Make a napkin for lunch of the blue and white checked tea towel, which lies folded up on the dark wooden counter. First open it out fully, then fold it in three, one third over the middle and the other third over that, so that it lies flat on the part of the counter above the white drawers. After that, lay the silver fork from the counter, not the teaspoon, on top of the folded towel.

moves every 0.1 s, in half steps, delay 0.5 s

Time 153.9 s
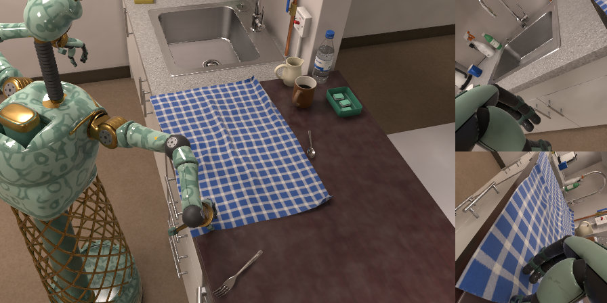C546 R504792458534594505500494600025t512520604i517559606m503555605e478742481 L379770613500600500438500421022t513478605i518443606m504443606e309736590

Rt501505500i500492499m500495500
Rt500505500i500490499m500495500
Rt500505500i500490499m500495500
Rt500505500i500491499m500495500
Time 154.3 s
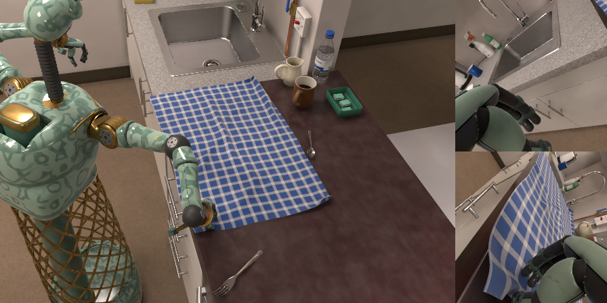C546 R504792458534594506500494600015t512525605i518554606m503549605e478742481 L379770613500600500438500421022t513478605i518443606m504443606e309736590

Rt500506500i500489497m500495500
Rt500506500
Rt501507499i500496498
Rt502511497i499492497m501496498
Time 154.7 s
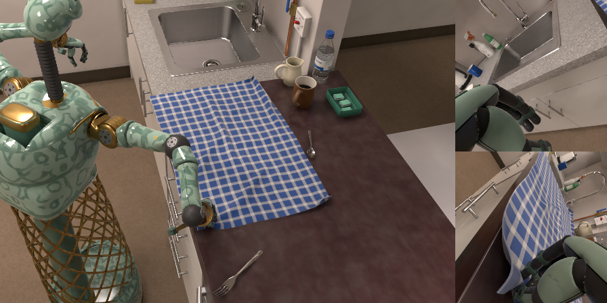C546 R504792458534594506500494600004t512530605i518550607m503544605e478742481 L379770613500600500438500421022t513478605i518443606m504443606e309736590

Rt504525489i497483492m501491495
Rt506537479i496475486m502486491
Rt507540475i495473484m501485490
Ri495473484
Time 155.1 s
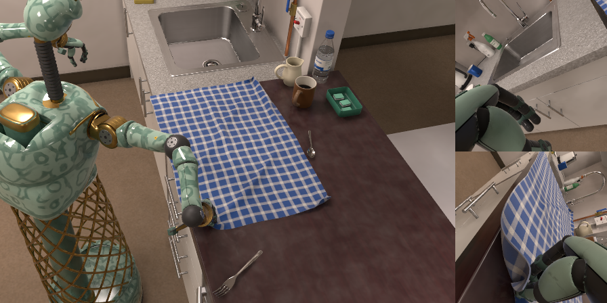C546 R504792457534594505500494600000t511532606i518543606m503540606e478742481 L379770613500600500438500421022t513478605i518443606m504443606e309736590

hold
Rm501491494
hold
R501502498
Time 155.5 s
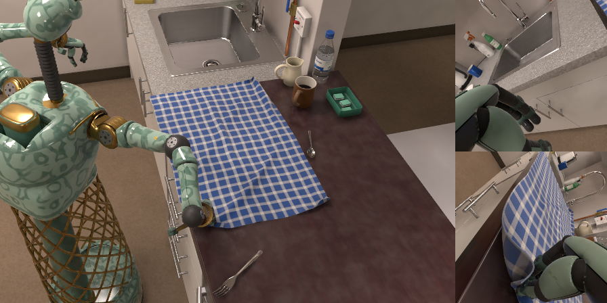C546 R504792457534594505500494600000t512535605i519542606m504536604e478742481 L379770613500600500438500421022t513478605i518443606m504443606e309736590

R500486504
R497464517497498501500
R489450540494490506500t505532481i496477487m501493495
R482450561491482511500t504525488i497482491m501496497e500442562
R482456565490480513500t503523489i497483492e492442560
R484464557493482512500t504527487i497480490m501495497e485450547
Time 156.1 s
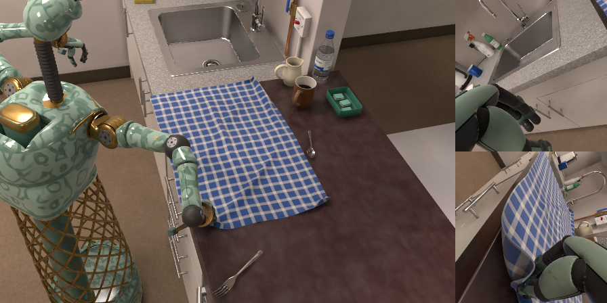C546 R504792457534594505500494600000t512535605i519542606m504534603e478740482 L379770613500600500438500421022t513478605i518443606m504443606e309736590

R490480531498490508500t505530484i496478488m501494496e489472524
R496494507501496503500t506533481i496475486m502492495
Rt506532482i496476487
Rt504525488i497481491m501495497
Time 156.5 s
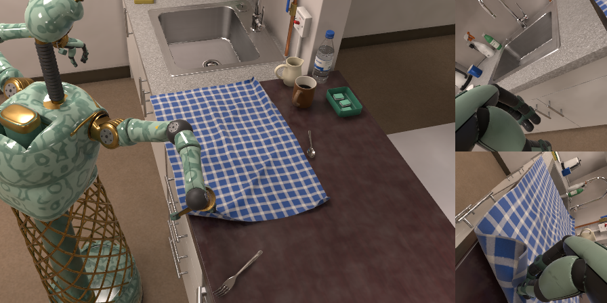C546 R502782467529596503492500600000t512536605i519543606m503535603e478728494 L379770613500600501438500421022t513478605i518443606m504443606e309736590

Rt503519491i497485493m501497498
hold
R497498501
Rt503520492
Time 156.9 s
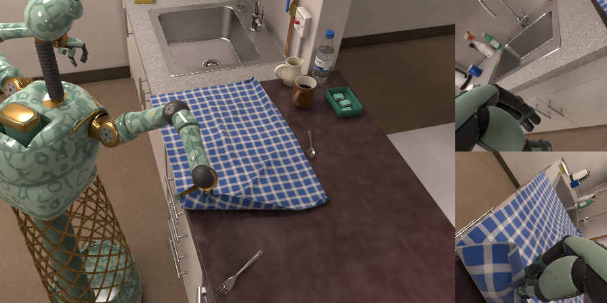C546 R501778473524597502485502599000t512536605i519543606m504535604e477725497 L379770613500600500438500421022t513478605i518443606m504443606e309736590

hold
R499500497
hold
hold
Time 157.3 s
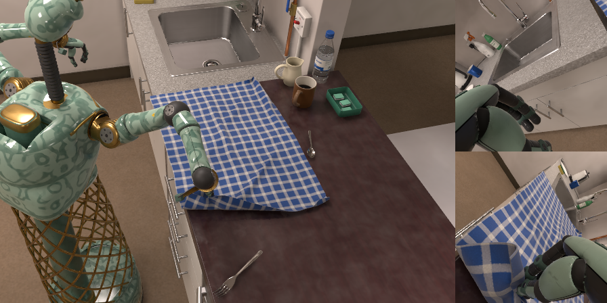C546 R501778473524597502485501599000t512535605i520542606m504535604e477724497 L379770613500600500438500421022t513478605i518443606m504443606e309736590

hold
hold
hold
R491486520498494503500
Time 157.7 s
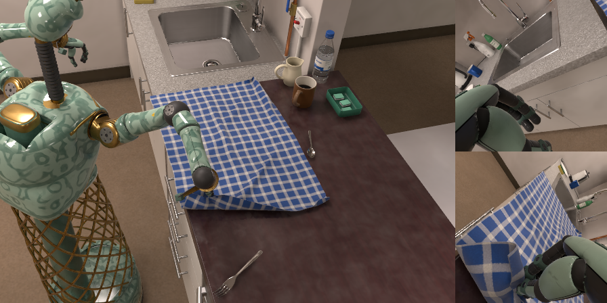C546 R501778473524597502485501599000t512535605i520542606m504535604e477725497 L379770613500600500438500421022t513478605i518443606m504443606e309736590

R487470543497486510500e485470535
R482460561496482511500e474458543
R480456569495478513500t503524489i496483492m500495497e472462551
R480460573494476515500t504527486i495481490m500494496e472468551
R479466575494476515500t504530484i495478489m500493496e472474551
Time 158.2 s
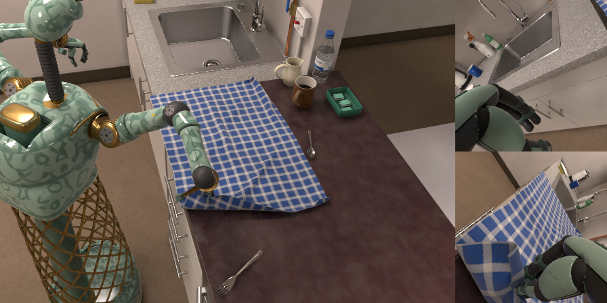C546 R501777475523597502483502599000t512535605i520542606m504535604e476724499 L379770612500600500438500421022t513478605i518443606m504443606e309736590

R475482578494474515500t505533481i496476487m501492495e471480552
R473498581494474515500t506536478i495474485m501491494e471486555
R471510580493474512500t507538476i495473484m501490493e472494558
R471518580494474510500e472496551
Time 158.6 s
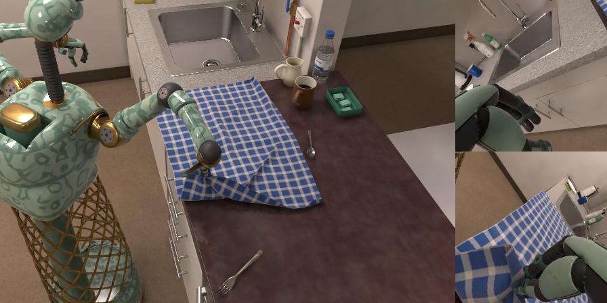C546 R497768490513599500467504594000t512536605i519543606m504535604e470715510 L379770613500600500438500421022t513478605i518443606m504443606e309736590

R469524579494474510500m501491493e472500551
R468528578493474508500
R469536576497480505500
R469542572500488504500
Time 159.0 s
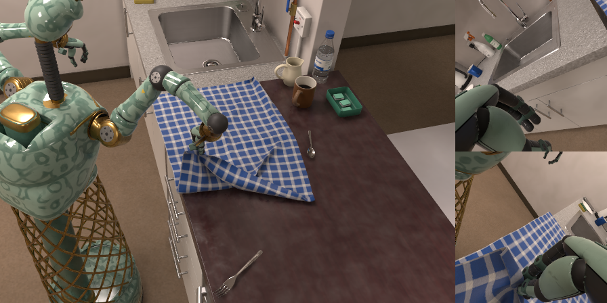C546 R491767508502600496449505586000t511536605i519542605m504535604e463712522 L379770613500600501438500421022t513478605i518443606m504443606e309736590

R470546566501492503500
R473550561
R479546546
R486536529
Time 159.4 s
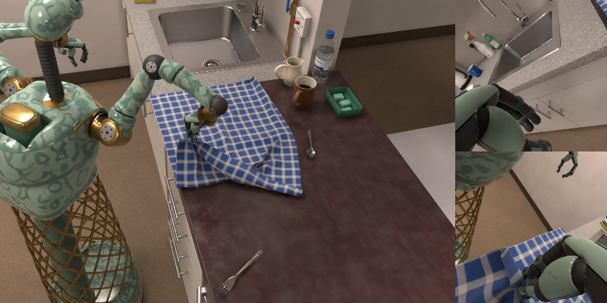C546 R485773526498599490433506574000t511536605i519542605m504535604e457713535 L379770613500600500438500421022t513478605i518443606m504443606e309736590

R492520514
Rt506535479i496475486m501491495
Rt505529485i496480489m501494496
Rt504522491i497484493m500496498
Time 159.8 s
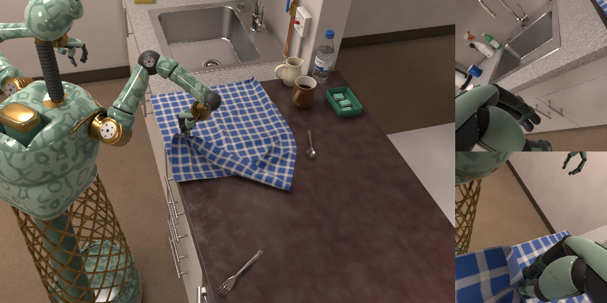C546 R479784539497599489431506572000t511536605i519542605m504535604e453717544 L379770613500600500438500421022t513478605i518443606m504443606e309736590

Rt504520491i497486493m500497498
hold
R502502497t503520491
Ri496486494
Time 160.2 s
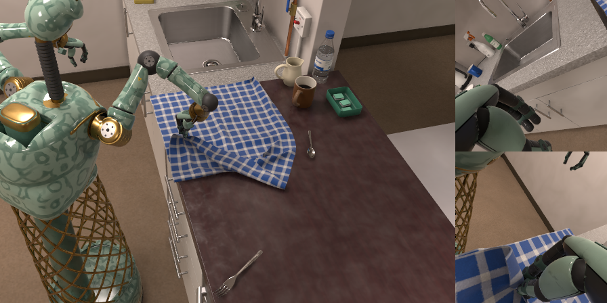C546 R478786541497599490431505572000t511536605i519542605m504535604e453718545 L379770613500600500438500421022t513478605i518443606m504443606e309736590

R502502497
hold
Ri499484493
Rm499497498
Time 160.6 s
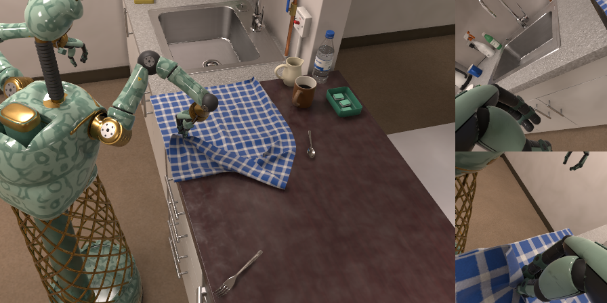C546 R478786541497599490431505572000t513536605i521542606m505536604e453719545 L379770613500600500438500421022t513478605i518443606m504443606e309736590

hold
hold
hold
R495508504
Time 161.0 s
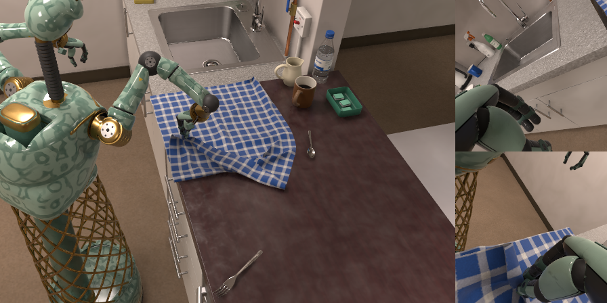C546 R479787541497599490431505572000t512535605i516543606m505535604e454719545 L379770613500600500438500421022t513478605i518443606m504443606e309736590

R491516511
R492518514
R494514510
R495508504
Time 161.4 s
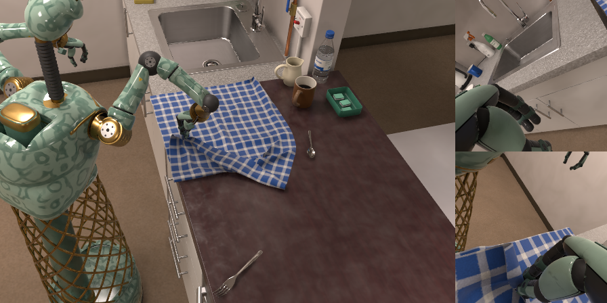C546 R479787541497599490431505572000t512535605i517543606m504535604e454719545 L379770613500600500438500421022t513478605i518443606m504443606e309736590

hold
R499500497
hold
hold
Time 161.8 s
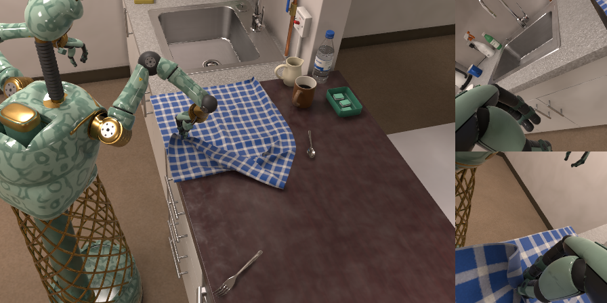C546 R477790544497599490431505572000t512535605i517543606m504535604e453720547 L379770613500600500438500421022t513478605i518443606m504443606e309736590

Rt503520492i499485493
Rt502512495i500491496m499502500
Rt501498498i500503499m500511501
Rt500488500i499512500m499518502
Rt500486500i499514500
Rt500487500i500511499m500513501
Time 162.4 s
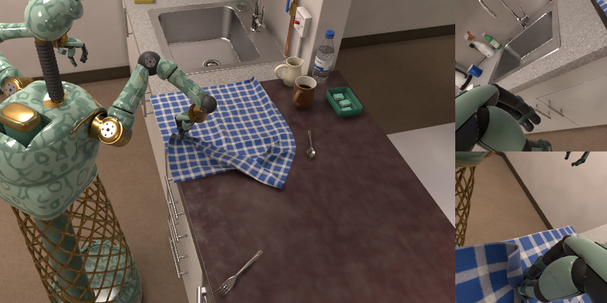C546 R477790544497599490431505572000t512535605i517543606m504535604e453720547 L379770613500600500438500421022t513478605i518443606m504443606e309736590

Rt500494500i500504500m500506500
Rt500499500
R497500501i500499500
R493502517
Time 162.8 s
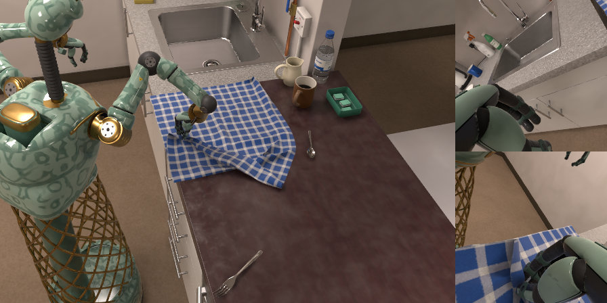C546 R477790544497599490431505572011t513528604i518552606m503550605e453720547 L379770613500600500438500421022t513478605i518443606m504443606e309736590

R487502532
R487494536501500498500
R489484533504504497500
R494460522511510497500
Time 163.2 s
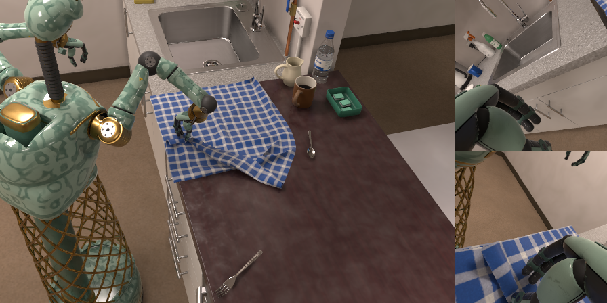C546 R477790544497599490431505572021t512522604i518556606m504556605e452720547 L379770613500600500438500421022t513478605i518443606m504443606e309736590

R505440507515516497500t500495500i500505500m500505500
R524442486513522493500t500492500i500508500m500509500
R541456463508526493500
R556470449507530492500
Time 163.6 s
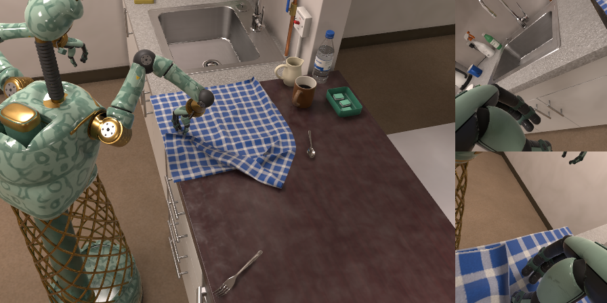C546 R475789552498600491432505573020t512523604i518556605m503556605e448720549 L379770613500600500438500421022t513478605i518443606m504443606e309736590

R565480440505532491500m500501500
R566484436504532493500
R567484434502530492500
R566484436500530491500
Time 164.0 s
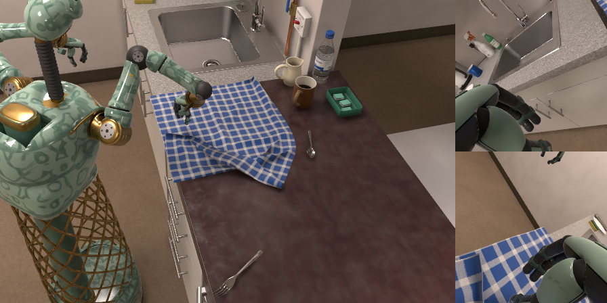C546 R479777550502600500444501583033t512517604i518562605m503563605e447714543 L378770613500600500438500421022t513478605i518443606m504443606e309736590

R563484437502532492500
R555484443502528492500
R544488454502522492500
R526494473500514496500
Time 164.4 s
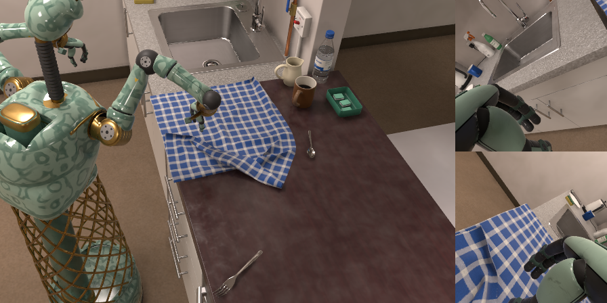C546 R494773537507600502466500594036t512515604i518564605m503564605e456712534 L379770613500600500438500421022t513478605i518443606m504443606e309736590

hold
hold
R496498500
R499498497t500495500i500504500m500504500
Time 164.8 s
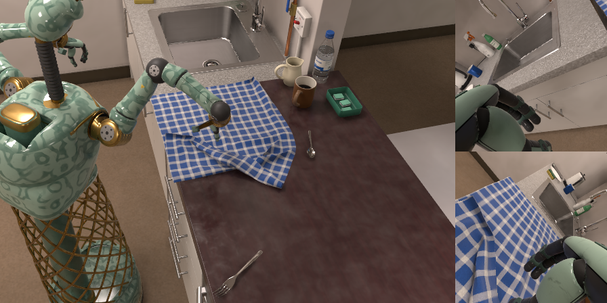C546 R507769525513599502486499599036t512515604i518564605m503564605e463712526 L379770613500600500438500421022t513478605i518443606m504443606e309736590

R514502487499508497500i500505500m500505500
R531506478499518497500
R546508471499526497500
R556510465500530496500
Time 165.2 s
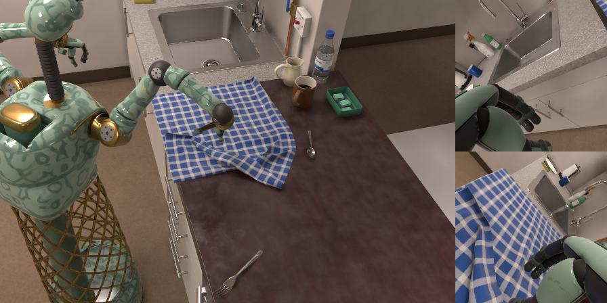C546 R508769524513599501489500599036t512515604i518564605m503564605e463713525 L379770613500600500438500421022t513478605i518443606m504443606e309736590

R563510462500532496500
R563510462500532496500
R561510461500534496500
R561510461498534495500
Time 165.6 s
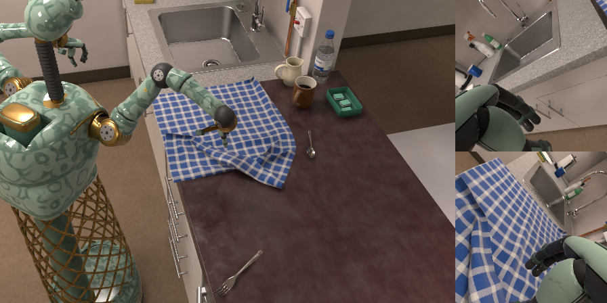C546 R515770520514599499501501600045t512511604i518568605m503569605e467715523 L379770613500600500438500421022t513478605i518443606m504443606e309736590

R563516462498534495500
R565522461501532494500
R565528461503530495500
R564532463503528495500
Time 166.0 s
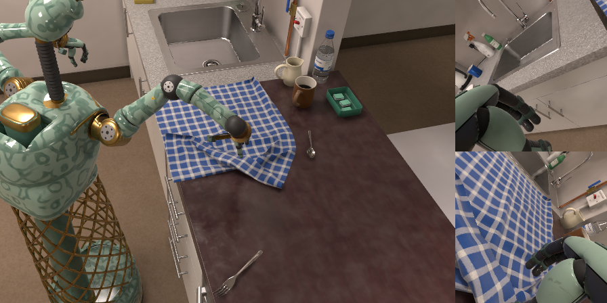C546 R529773511516599496525500597046t512510604i518569605m503569605e474721517 L379770613500600500438500421022t513478605i518443606m504443606e309736590

R552530469503522495500
R535522478502516497500
R518510489502510497500
hold
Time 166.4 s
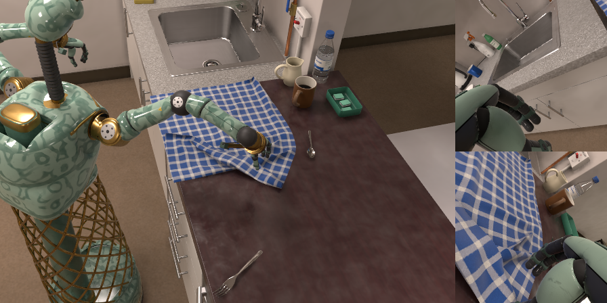C546 R544778502516598492548499588046t512510604i518569605m503569605e481730509 L379770613500600500438500421022t513478605i518443606m504443606e309736590

hold
R496498500
hold
hold
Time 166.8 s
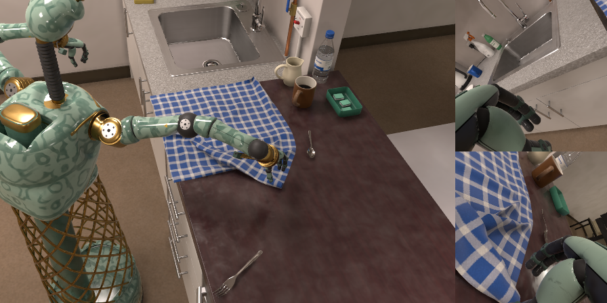C546 R553783497517598491558497581046t512510604i518569605m503569605e484740501 L379770612500600500438500421022t513478605i518443606m504443606e309736590

hold
hold
R493498501
R491498500
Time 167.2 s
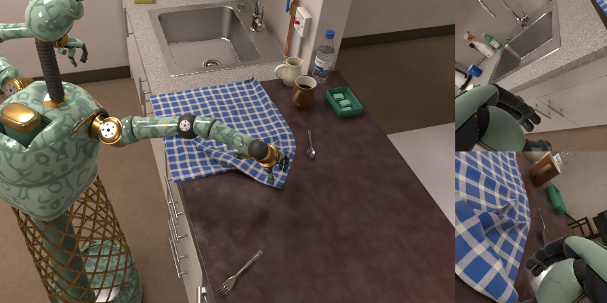C546 R553783498517598491559497581046t512510604i518569605m503569605e484740501 L379770613500600500438500421022t513478605i518443606m504443606e309736590

hold
hold
R496498500
hold
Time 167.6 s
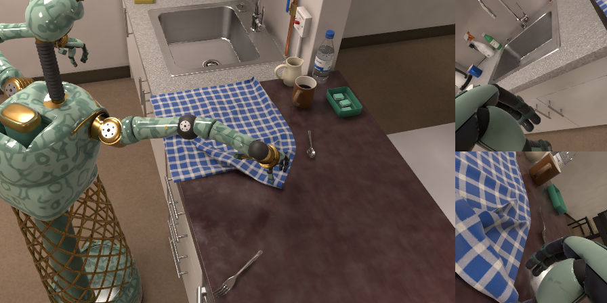C546 R553783497517598491559497581046t512510604i518569605m503569605e484739501 L379770613500600500438500421022t513478605i518443606m504443606e309736590

R496506500
R496522500
R496532500
R494530499
R497524498
R496520500
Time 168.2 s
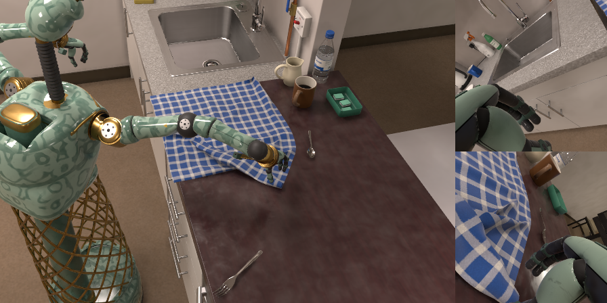C546 R553783498517598491559497581046t512510604i518569605m503569605e484739502 L379770613500600500438500421022t513478605i518443606m504443606e309736590

R496514500
R496506500
hold
hold
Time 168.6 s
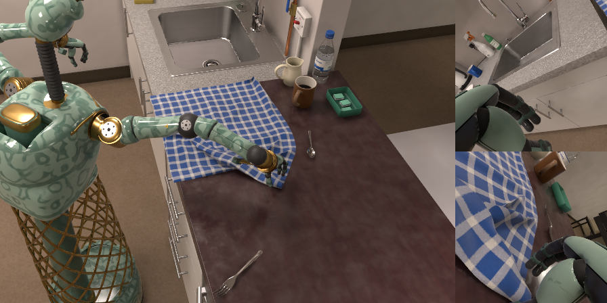C546 R552789498517598491559497581046t512510604i518569605m503569605e485741502 L379770613500600500438500421022t513478605i518443606m504443606e309736590

Rt500504500i500497500m500497500
Rt500506500i500495500m500495500
Ri500495500m500495500
Rt500505500i500495500m500495500
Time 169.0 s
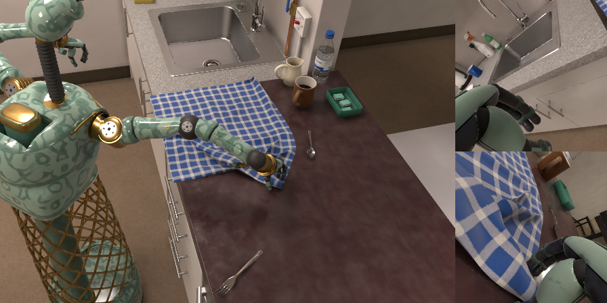C546 R553792498517598491559497581046t512510604i518569605m503569605e485742503 L379770613500600500438500421022t513478605i518443606m504443606e309736590

Rt500504500i500496500m500495500
Ri500495500m500495500
Rt500503500i500496500m500495500
Rt500504500i500496500m500495500
Ri500496500m500495500
Rt500504500i500496500m500495500
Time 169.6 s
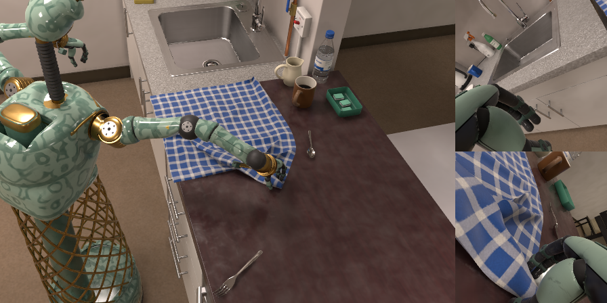C546 R553792498517598491559497581034t512516604i518563605m503563605e485742503 L379770613500600500438500421022t513478605i518443606m504443606e309736590

Rt500504500i500496500m500495500
Rt500504500i500496500m500495500
Rt500504500i500496500m500495500
Rt500504500i500496500m500495500
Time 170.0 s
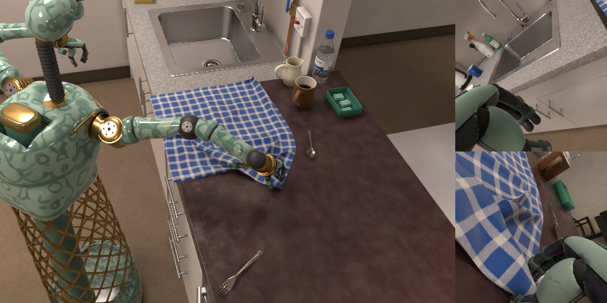C546 R553792498517598491559497581024t513520604i518558605m504557605e485742503 L379770613500600500438500421022t513478605i518443606m504443606e309736590

Rt500504500i500495500m500495500
Rt500505500i500495500m500494500
Rt500505500i500495500m500494500
Rt500505500i500495500m500494500
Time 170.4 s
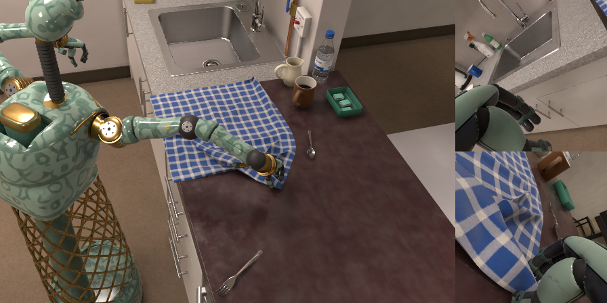C546 R553792498517598491559497581015t513524604i518553605m504551605e485742503 L379770613500600500438500421022t513478605i518443606m504443606e309736590

Rt500506500i500495500m500494499
Rt500506499i500494499m500495499
Rt500504499i500493498
Rt500510497m500496498
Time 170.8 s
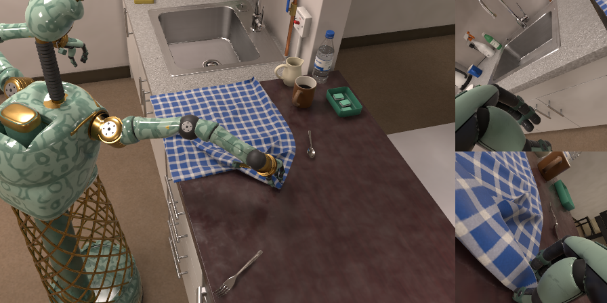C546 R553792498517598491559497581005t513528605i518548605m503545606e485742503 L379770613500600500438500421022t513478605i518443606m504443606e309736590

Rt502524490i498485494m501491495
Rt504537481i497478488m502487492
Rt505541476i496474485m502485490
Rt505542475m503484490
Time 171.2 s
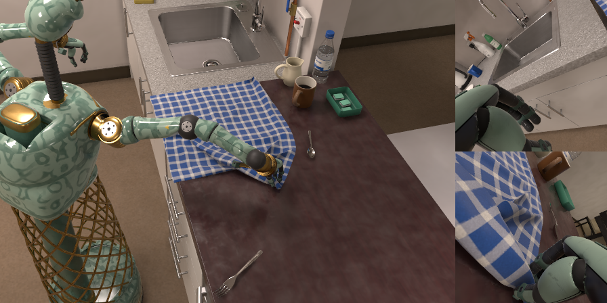C546 R552792498518598491559497581001t513530606i518545606m503541607e485742503 L379770613500600500438500421022t513478605i518443606m504443606e309736590

hold
Ri497475485
hold
R498500499
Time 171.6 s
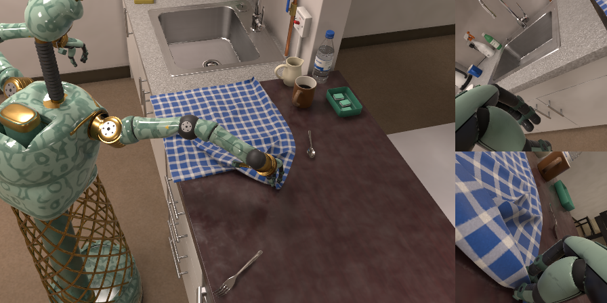C546 R552792498518598491559497581000t513530606i518542605m503541607e485742503 L379770613500600500438500421022t513478605i518443606m504443606e309736590

R497482505
R495460513504500497500
R489444528511500497500
R483434543516498500500
R482438545516498500500
R485450540514500499500
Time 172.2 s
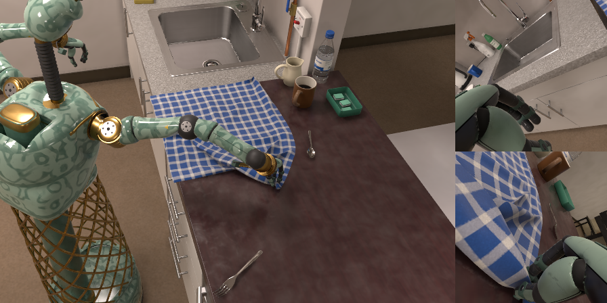C546 R552790498517598491559497581000t513530605i518542605m502542607e485741503 L379770613500600500438500421022t513478605i518443606m504443606e309736590

R489470524
hold
hold
hold
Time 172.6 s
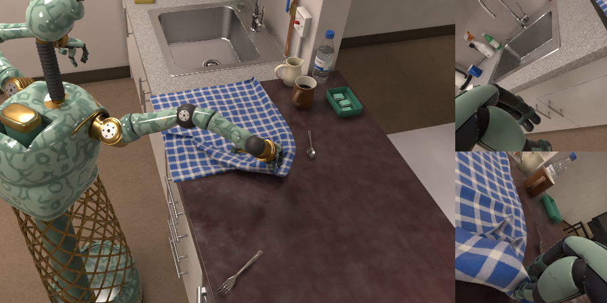C546 R550777507519598501558488581000t513530605i518542605m502542607e482733507 L379770613500600500438500421022t513478605i518443606m504443606e309736590

hold
R496498500
hold
hold
